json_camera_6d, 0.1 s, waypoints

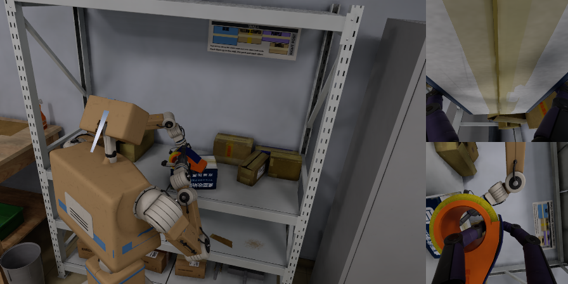R -145 46 1457, -6 -47 88, 24 -86 -44, 20, tips 0 -23 145, 0 14 146. L -110 129 1725, 40 80 45, -12 -44 89, 126, tips 0 99 128, 0 -98 132. Base. Camera 976, 7 -90 -43
{"right": {"position": [-0.145, 0.046, 1.457], "rotation": [-0.970, -0.183, -0.161, 0.237, -0.864, -0.443], "gripper": 0.020, "thumb": [0.000, -0.023, 0.145], "index": [0.000, 0.014, 0.146]}, "left": {"position": [-0.110, 0.129, 1.725], "rotation": [-0.910, 0.408, 0.074, -0.125, -0.440, 0.889], "gripper": 0.126, "thumb": [0.000, 0.099, 0.128], "index": [0.000, -0.098, 0.132]}, "base": [0.000, 0.000, 0.000]}

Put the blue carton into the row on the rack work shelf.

{"right": {"position": [-0.146, 0.046, 1.457], "rotation": [-0.970, -0.182, -0.160, 0.236, -0.864, -0.444], "gripper": 0.005, "thumb": [0.000, 0.007, 0.131], "index": [0.000, -0.022, 0.125]}, "left": {"position": [-0.109, 0.129, 1.726], "rotation": [-0.910, 0.407, 0.078, -0.124, -0.448, 0.885], "gripper": 0.126, "thumb": [0.000, 0.085, 0.138], "index": [0.000, -0.078, 0.142]}, "base": [0.000, 0.000, 0.000]}
